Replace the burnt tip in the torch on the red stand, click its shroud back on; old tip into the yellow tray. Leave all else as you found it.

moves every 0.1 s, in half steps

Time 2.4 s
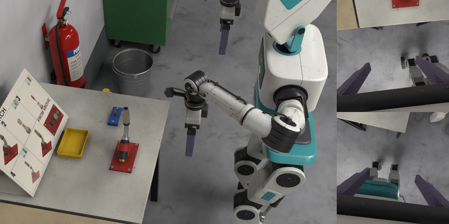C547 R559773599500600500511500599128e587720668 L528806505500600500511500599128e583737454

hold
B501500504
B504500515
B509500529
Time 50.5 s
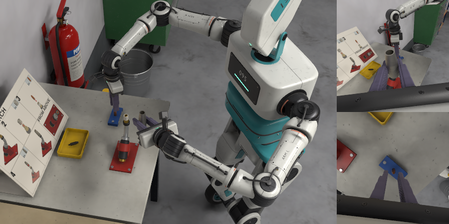C547 R453861593500600501461500592028e500777648 L482807529455542579587500550026e580788443

R499530504
R499536504500500500494
R499536502
R500532500
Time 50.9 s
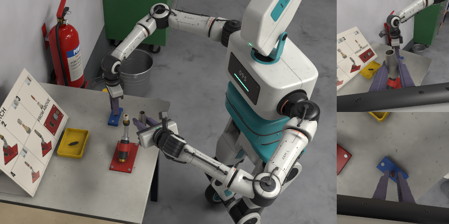C547 R453868593501600501461500592022e500780648 L482807529455542579587500550026e580788443

R500526500
R500520500
R500512500
R500506500500500500478
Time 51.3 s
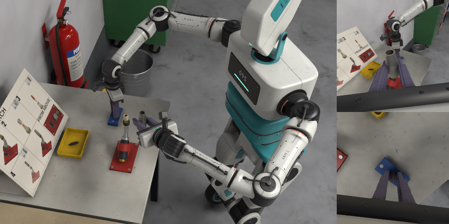C547 R453873593500600501461500592022e500782647 L482807529455542579587500550026e580788443

hold
hold
hold
R500498500
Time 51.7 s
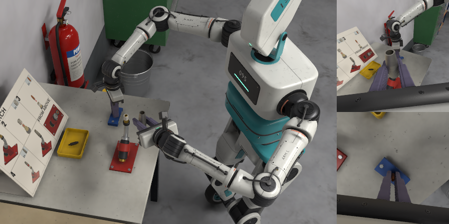C547 R453873594500600501461499592010e500782647 L482807529455542579587500550026e580788443

R500488500
R500476500
R500460500497496501500
R501446498500492500500
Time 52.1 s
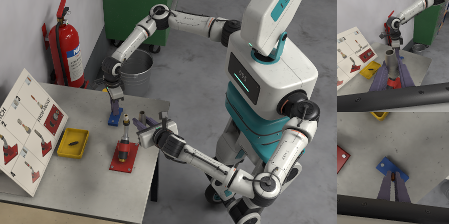C547 R453868593500600500460500592010e500780648 L482807529455542579587500550026e580788443

R504426489500488500500e500464500 Le500500500
R510410476500484500500
R517402461501480498500
R521400446501478498500
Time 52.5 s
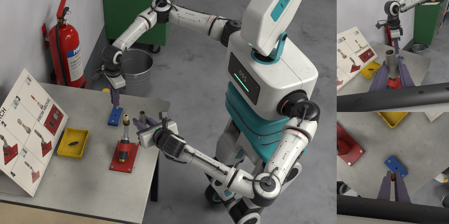C547 R455849588500600500449500586010e500772648 L482807529455542579587500550026e580788443

R523400440501480498500
R524400438500480500500
R524406436500476500500
R528414433501476498500
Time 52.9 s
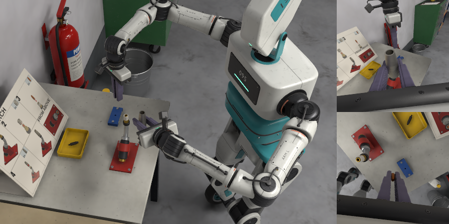C547 R460827575500600500435500576010e499764639 L482807529455542579587500550026e580788443

R528434425500480500500e495464442
R529456421500484500500e497470438
R528484431500486500500e496486446
R522506444500488500500e497498457
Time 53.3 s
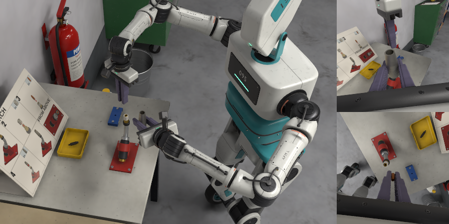C547 R467816558500600501425500567010e498757626 L482807528455542579587500550026e580788443

R514522462
R507530479498498499500
R502530492
R501526498
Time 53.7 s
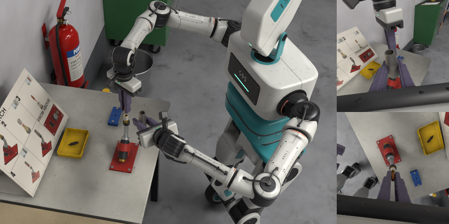C547 R469822553500600500423500564010e497760622 L482807529455542579587500550026e580788443

R500514500
hold
hold
R501500503
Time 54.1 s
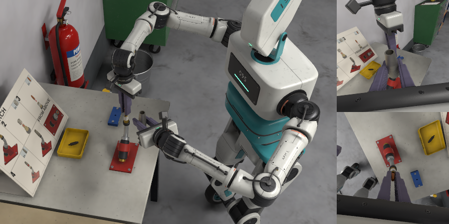C547 R469824553500600500423500564010e496761622 L482807529455542579587500550026e580788443

R501502503500498500500
R499504502
R500506500
R500508500
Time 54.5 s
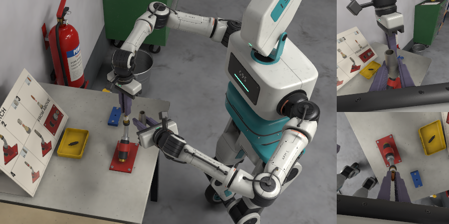C547 R469825553500600500423500564010e496761623 L482807529455542579587500550026e580788443

R502508501
R502508501
R500508500
hold
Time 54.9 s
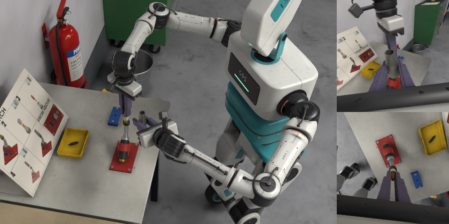C547 R469826553500600500423500564010e496762623 L482807529455542579587500550026e580788443

hold
R502502501502522501500
R502502501502550501500
R502502501501576498500
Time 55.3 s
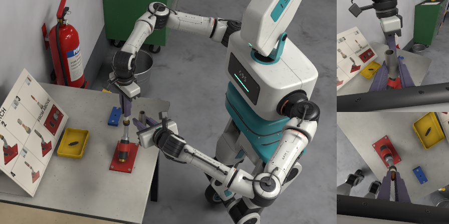C547 R469826553500600500442500582010e496761623 L482807529455542579587500550026e580788443

R502502501501596498500
R502502501500606500500e503488499
R502502501500608500500
R503502499501606498500
